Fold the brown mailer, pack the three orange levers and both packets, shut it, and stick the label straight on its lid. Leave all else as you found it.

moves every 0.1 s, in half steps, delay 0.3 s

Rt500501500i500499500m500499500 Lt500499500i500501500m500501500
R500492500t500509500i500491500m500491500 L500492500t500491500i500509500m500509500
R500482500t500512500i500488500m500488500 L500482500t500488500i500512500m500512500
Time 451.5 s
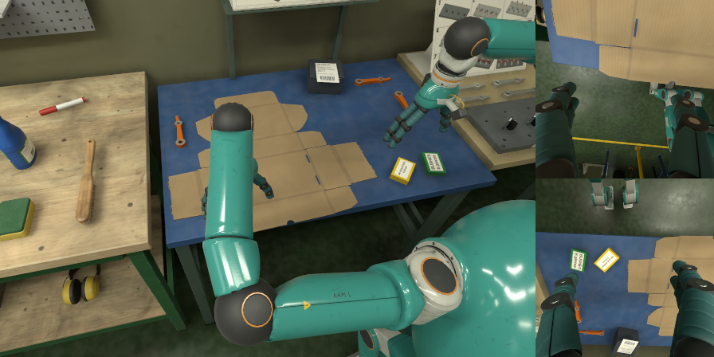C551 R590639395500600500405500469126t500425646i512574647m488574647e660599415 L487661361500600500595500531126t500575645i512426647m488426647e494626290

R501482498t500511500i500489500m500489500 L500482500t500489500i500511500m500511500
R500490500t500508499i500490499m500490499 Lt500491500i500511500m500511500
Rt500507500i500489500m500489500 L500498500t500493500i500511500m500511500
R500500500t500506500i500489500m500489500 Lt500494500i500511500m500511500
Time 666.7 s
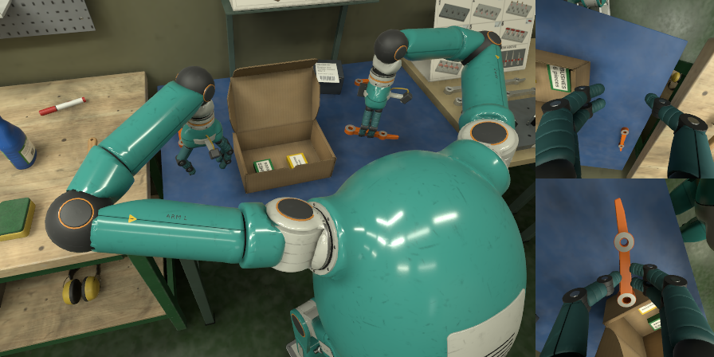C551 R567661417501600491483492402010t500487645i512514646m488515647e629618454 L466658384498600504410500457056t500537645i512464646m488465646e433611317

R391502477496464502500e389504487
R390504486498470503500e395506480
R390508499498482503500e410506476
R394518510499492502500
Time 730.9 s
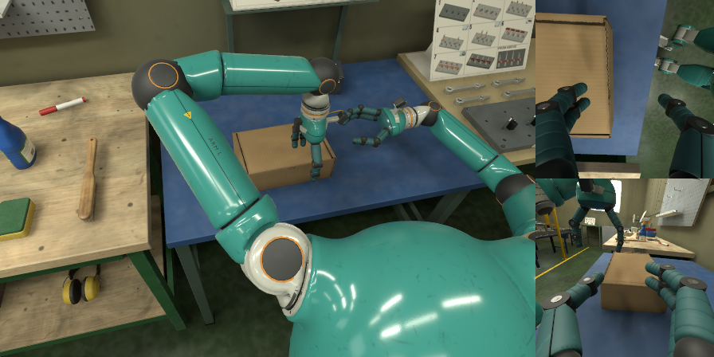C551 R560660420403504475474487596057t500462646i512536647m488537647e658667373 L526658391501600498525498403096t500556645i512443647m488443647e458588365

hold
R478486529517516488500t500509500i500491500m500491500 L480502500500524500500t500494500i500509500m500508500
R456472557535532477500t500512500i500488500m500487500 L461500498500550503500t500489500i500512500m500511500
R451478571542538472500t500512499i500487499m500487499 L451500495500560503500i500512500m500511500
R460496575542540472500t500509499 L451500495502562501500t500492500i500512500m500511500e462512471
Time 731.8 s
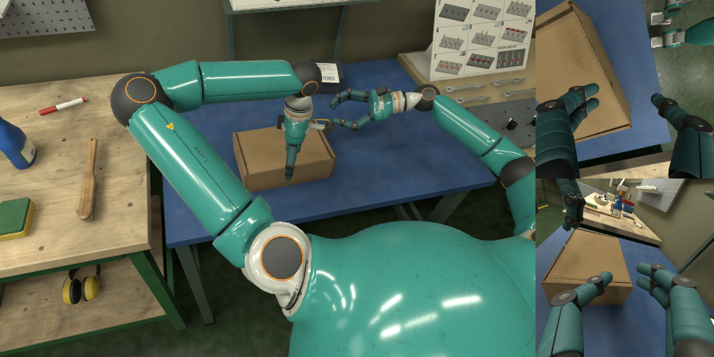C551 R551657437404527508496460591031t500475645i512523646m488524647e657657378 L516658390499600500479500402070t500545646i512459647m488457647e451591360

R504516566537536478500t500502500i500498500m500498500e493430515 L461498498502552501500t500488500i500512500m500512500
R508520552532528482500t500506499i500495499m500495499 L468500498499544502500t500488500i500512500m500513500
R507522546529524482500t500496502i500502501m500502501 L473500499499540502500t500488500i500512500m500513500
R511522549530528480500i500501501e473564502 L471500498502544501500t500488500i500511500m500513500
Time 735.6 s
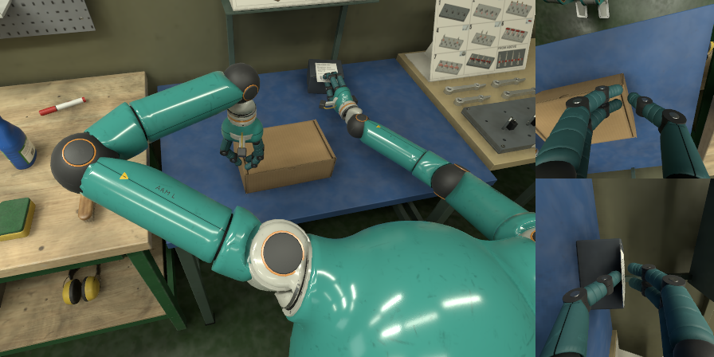C551 R555674495472500596499400500007t500487645i512512646m488512646e620669382 L488658388500600505400500500006t500512645i512489647m488489647e432602337

Ri500496500m500496500
Rt500501500i500500499m500496500
R500498500t500508495i500492496m500494497
R500490497t500518489i500485492m500488493
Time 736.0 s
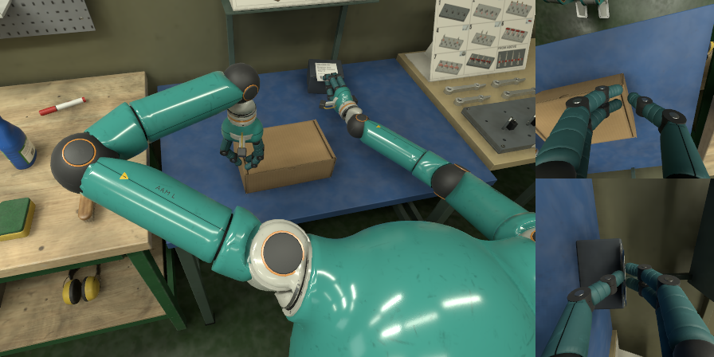C551 R555674495472500596499400500000t500492646i512507647m488507647e620669382 L488658388500600505400500500006t500512645i512489647m488489647e432602337

R499480492t500525484i500479489m500483490
R498472486t500523486
R501464483
R500444477
R496428469i500481490e536468512
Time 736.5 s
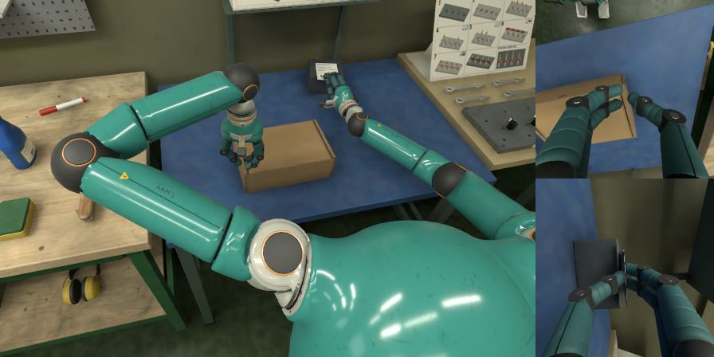C551 R555671494472500596499400500000t500494644i512506646m488506645e623668383 L488658388500600505400500500006t500512645i512489647m488489647e432602337

R484422452497498500500e535464514
R471430432494498501500e525470509
R461446417493496500500
R457462411491494498500
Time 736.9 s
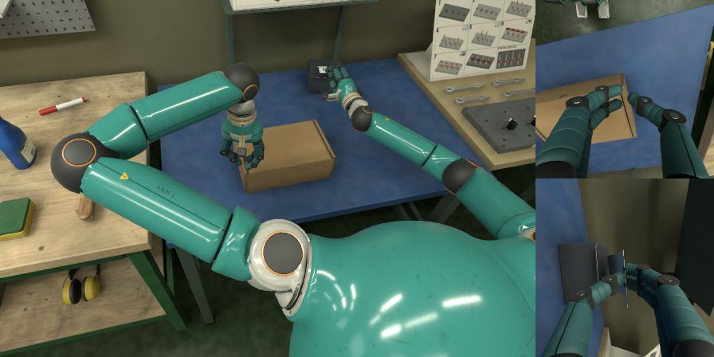C551 R555661489472500596499400500000t500494644i512506646m488506645e628664384 L488658388500600505400500500006t500512645i512489647m488489647e432602337

R454490409488492499500e502500501
R452506408488492499500e496504499
R451504407487492497500e487504500
R449492405484490498500e480498503
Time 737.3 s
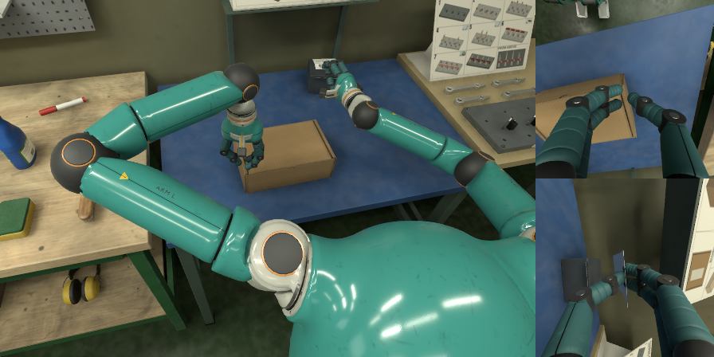C551 R546649470468506595499400506000t500494644i512506646m488506645e632660385 L488658388500600505400500500006t500512645i512489647m488489647e432602337

R449488405484488498500e474492505
R451486407483488499500e470488507
R451484407481488498500e461486508
R452478408481488498500e454484507
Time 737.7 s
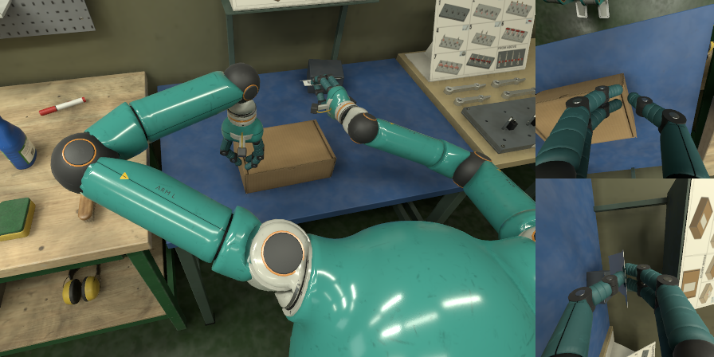C551 R537649452463515592497401515000t500494644i512506646m488506645e630660385 L488658388500600505400500500006t500512645i512489647m488489647e432602337

R454474409481488498500e450480507
R454480412481488498500e448480505
R455500410480488497500e447492500
R461520417481488498500e455506493
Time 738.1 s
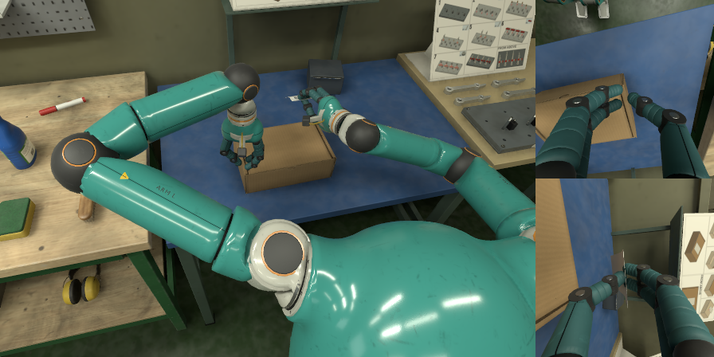C551 R525645429454529584493404529000t500494644i512506646m488506645e619657387 L488658388500600505400500500006t500512645i512489647m488489647e432602337

R475518448488492499500
hold
R500502500
hold
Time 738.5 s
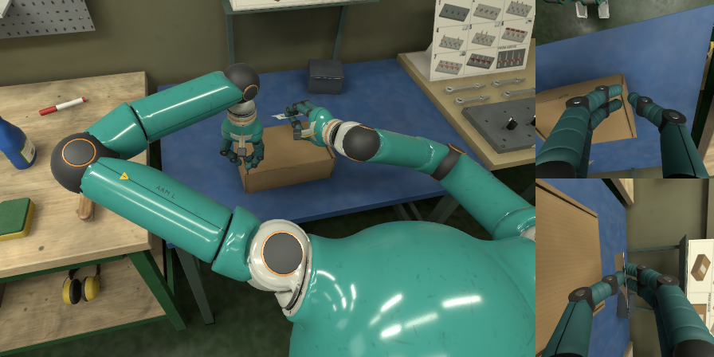C551 R517646411448540575489409540000t500494644i512505646m488506645e611657386 L488658388500600505400500500006t500512645i512489647m488489647e432602337

R500500500
hold
R500512500 L499496522499494489500
R500534500 L495492559497486468500
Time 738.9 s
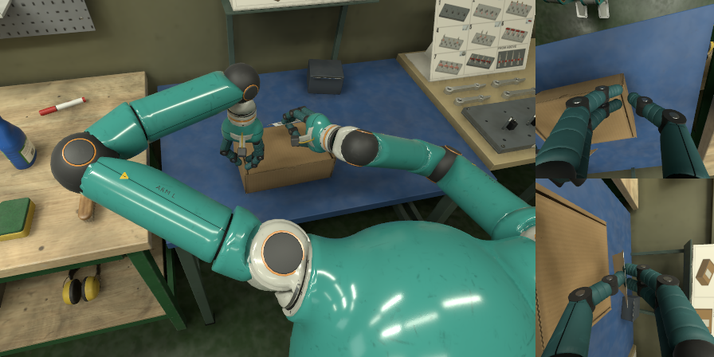C551 R516647410448541575488410541000t500494644i512505646m488506645e610657386 L488658388500600505400500500006t500512645i512489647m488489647e432602337

R501546498 L491488587495478454500
R501540496498500499500 L490486595496476449500
R502528491494500498500 L502488592497476452500e509502525
R504522485491500498500 L523496588499478456500e516498538
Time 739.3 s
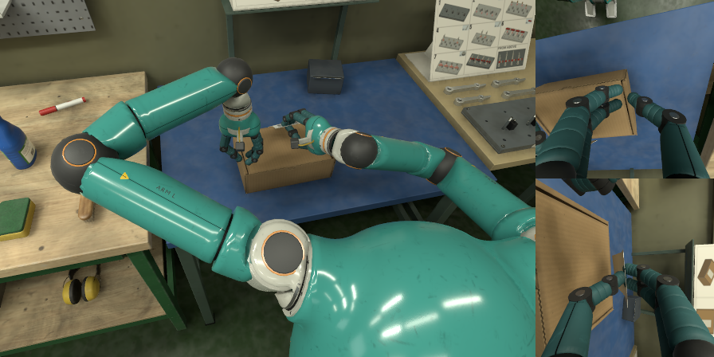C551 R516650410448541575489410541000t500494644i512505646m488506645e611659386 L487657393510599504401510495006t500512645i512489647m488489647e431602337

R505520484490500497500 L551504575500484467500
R505522486485500496500 L577514551501492483500
R504524488481500495500 L594522532
R503526490479500494500 L599522526
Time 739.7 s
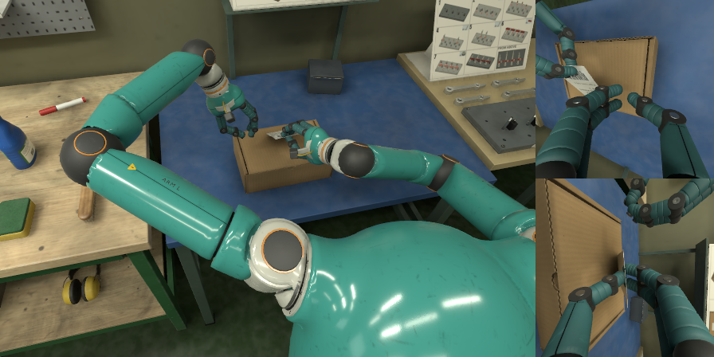C551 R517657408448544573488411544000t500494644i512505646m488506645e612663384 L489654413543590506413543478006t500512645i512489647m488489647e433603342

R502526494479500494500 L577532518
R501526498478500493500 L537548508e516506525
R500522500482500494500e494498501 L507552500e504508508
R498510499490500497500e499496502 L498540499
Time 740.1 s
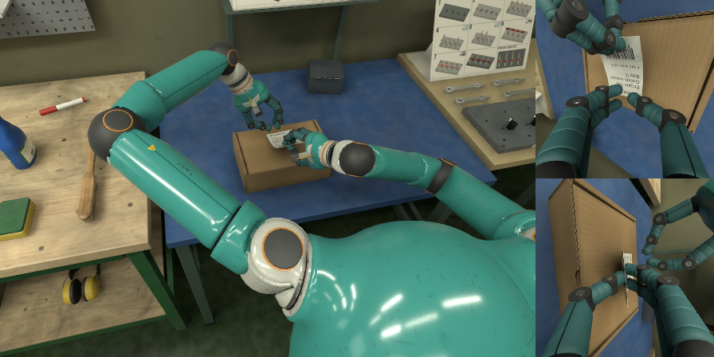C551 R518662405450555567485418555000t500494644i512505646m488506645e611665383 L507658423549587508417550475006t500512645i512489647m488489647e440604355

R498502499497500500500 L498528499
L500526500t500501501
L500526500
Lt500508504
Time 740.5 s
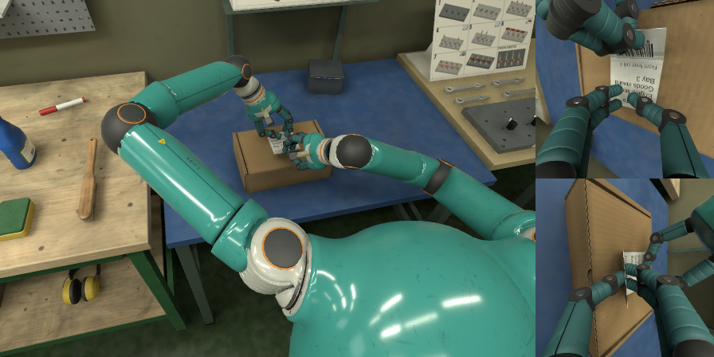C551 R518666405452564560482426565000t500494644i512505646m488506645e610665383 L512667424549587508417550475005t500511645i512489647m488489647e442605358

Lt500512506
L503516500t500515507
L503516500497500500500t500517508
Rt500511494i500490495m500491496 L503518500t500519508
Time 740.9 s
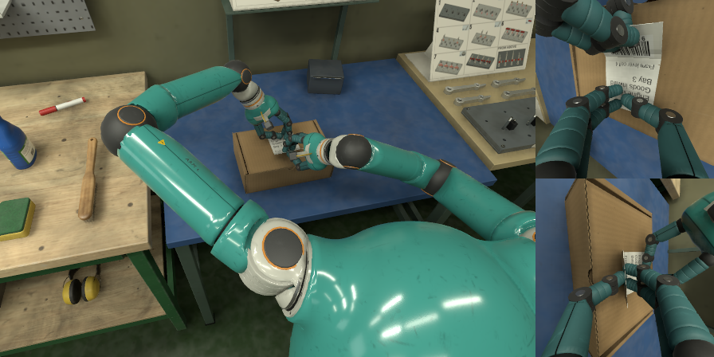C551 R518667405452564560482426565000t500494644i512506646m488506645e610665383 L511670424549586509417550475000t500503641i512489647m488489647e442606358

Rt500501500i500499500m500499500 L503524500t500520509
Rt500498500i500501500m500502500 L503526500t500522509
Rt500497500i500503500m500503500 L503526500t500524510
Rt500497500i500504500m500504500 Lt500526510
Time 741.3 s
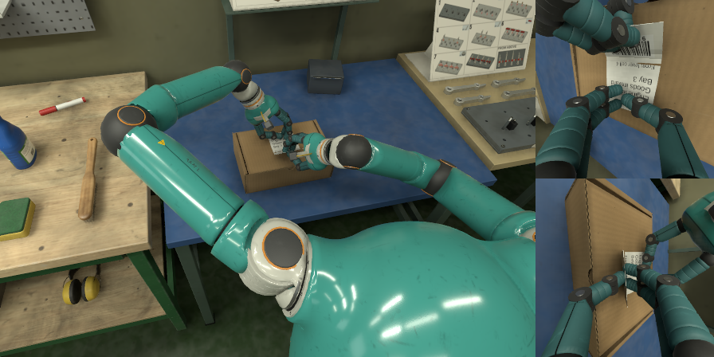C551 R518667405452564560482426565000t500494644i512506646m488506645e610665383 L512669424550586509417550475000t500504641i512489647m488489647e442606358

R496496502t500492500i500509500m500509500 Lt500528510
R496494505t500486500i500513500m500512501 Lt500530510
R496494505t500484500 Lt500531509
R498494503t500487500m500507501 Lt500532509
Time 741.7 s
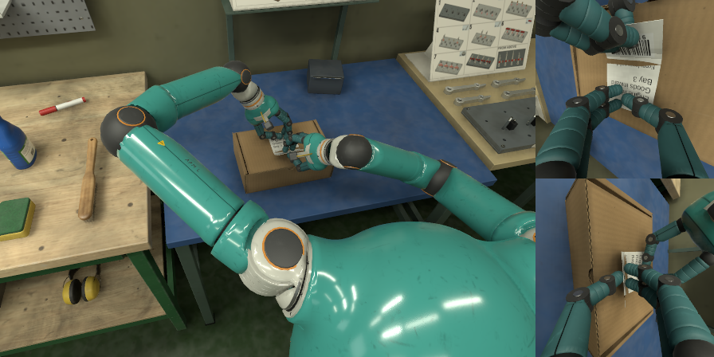C551 R518667405452564560482426565001t500490645i512508646m488508646e610665383 L511669424550586509417551475000t500504642i512489647m488489647e442606358

R500492497t500491500 Lt500533509
R503490492 Lt500533509
R506488489t500495500m500501500 Lt500534509
R507488488t500497500
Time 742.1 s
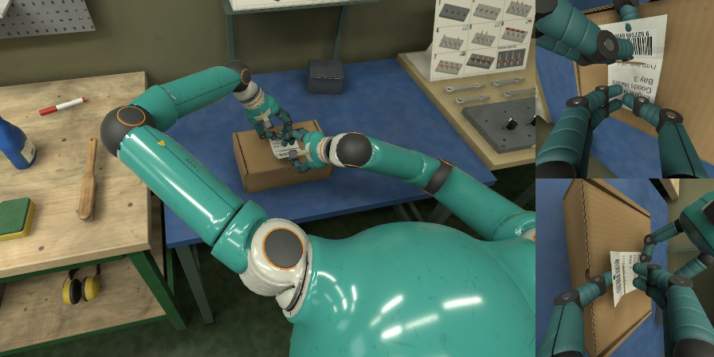C551 R518666406452564560482426565027t500476645i512520646m488520646e610665383 L512669424550586510417551475000t500506642i512489647m488489647e442606358

R508486486t500499500 Lt500535509
R508484486t500501499 Lt500535508
R507484488t500503499
R508484486t500505499 Lt500535508
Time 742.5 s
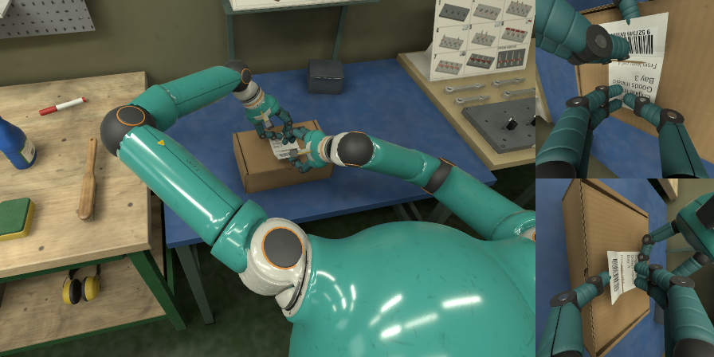C551 R519665405452564560483426565032t500472646i512521646m488521647e610664383 L512669424550586510418551475001t500507643i512489647m488489647e442606358

R509482485t500506498
R509480485t500506498
R507482488t500506498
R504494498t500502500 Lt500534507
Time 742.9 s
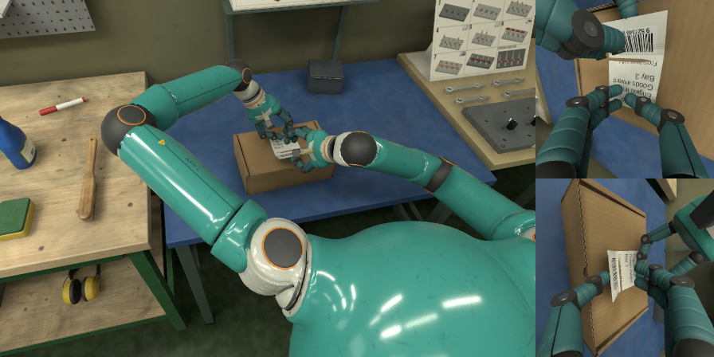C551 R520663403452564561483426565032t500472647i512521646m488521647e610664384 L512669424550586509417551475003t500509644i512489647m488489647e442606358

hold
Rt500500501
hold
hold
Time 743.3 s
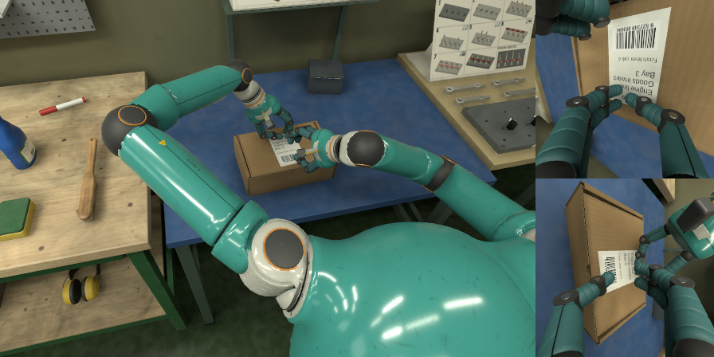C551 R521660401452564560482426565026t500478645i512521646m488521647e610663384 L512669424550586509417551475003t500509644i512489647m488489647e442606358

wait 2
R497502508
R498504509
hold
R499502504
hold
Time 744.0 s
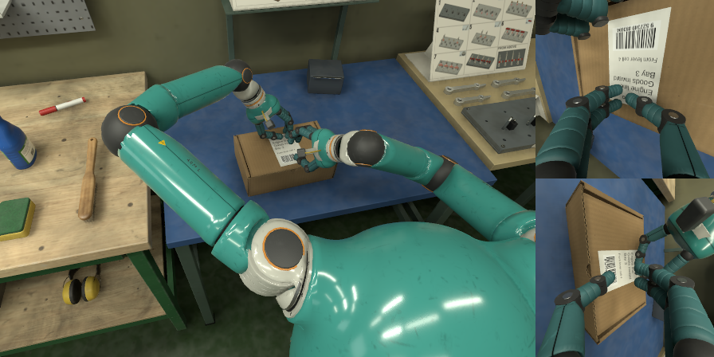C551 R521660401452564560482426565026t500478646i512521646m488521647e610663384 L512669424550586509418551476003t500509643i512489647m488489647e442606358

R503500502 L497532498
R531484499 L496520495
R566464496e544484511 L499504492496498502500
R587462501e577464518 L500490487496496502500
R594472506e605448518 L498482483
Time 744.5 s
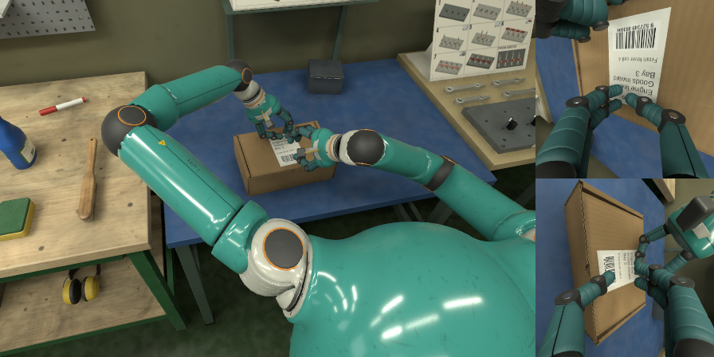C551 R522659401452564560482426565026t500478646i512521646m488521647e612663384 L512668424550586510418551476003t500510644i512489647m488489647e442606358

R596482513e613460504 L504492462t500521503
R598486517 L511502443t500512501
R599490516 L509516452t500505501
R595490515 L505528476t500501500
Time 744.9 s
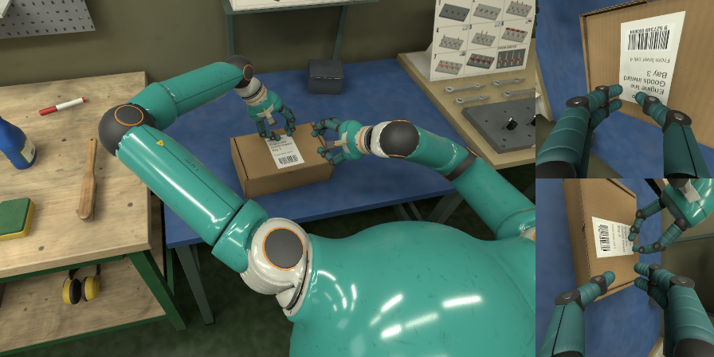C551 R541652402452564560482426565026t500478646i512521646m488521647e632654387 L513664422550586510418551474023t500529649i512489647m488489647e441604356

R561494512 L503538490496500502500t500498500
R522500507 L503542492t500498500
L502538494t500499501
L505528496t500503503
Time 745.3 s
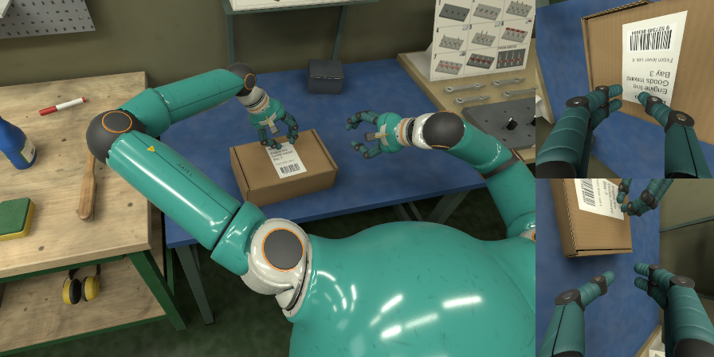C551 R559650405452564560482426565026t500478646i512521646m488521647e647655383 L515665415550586510418551474020t500526648i512489647m488489647e439604353

L505502496t500506504
L509478492t500508505
L513478467
L517490442e486490472
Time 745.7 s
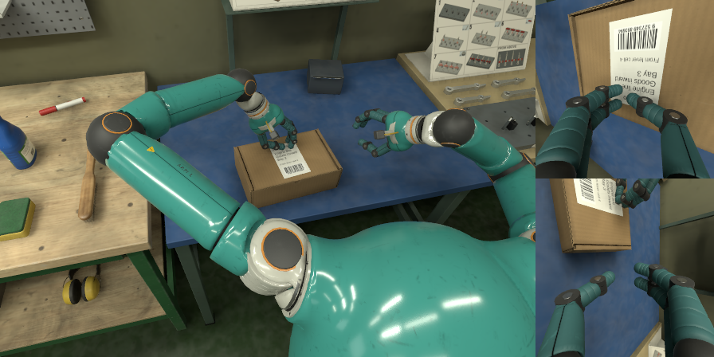C551 R562649405452564560482426565026t500478646i512521646m488521647e650655382 L514668414549587510417550473005t500511644i512489647m488489647e438605353

L512510451t500501501e488490476
L505522476t500499500e495498491
L500530493t500499499
L500532497t500500499
